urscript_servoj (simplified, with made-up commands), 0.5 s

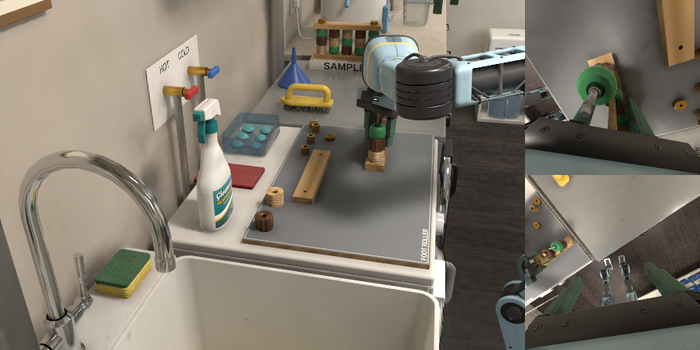R joints 133 20 -77 97 -69 106 -99, 428 -56 1173, 0 0 -100, 0 -100 0, 110. L joints 109 59 -93 117 85 -85 -43, 438 280 918, 0 0 -100, 98 -19 0, 50. Torso joints 437. Base. Camera -92 1441 1509, 53 -69 -48, -80 -59 -3
right: servoj([2.3137, 0.3554, -1.3526, 1.6850, -1.2025, 1.8530, -1.7228])
right: rq_move(0)
left: servoj([1.9037, 1.0344, -1.6294, 2.0373, 1.4820, -1.4792, -0.7550])
left: rq_move(140)
set_torso([0.437])
set_base([0.000, 0.000, 0.0000])

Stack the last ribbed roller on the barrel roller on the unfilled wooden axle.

right: servoj([2.3069, 0.3558, -1.3565, 1.6861, -1.2056, 1.8489, -1.7242])
left: servoj([2.0680, 1.0600, -1.5301, 2.0151, 1.6646, -1.6601, -0.7614])
set_torso([0.439])
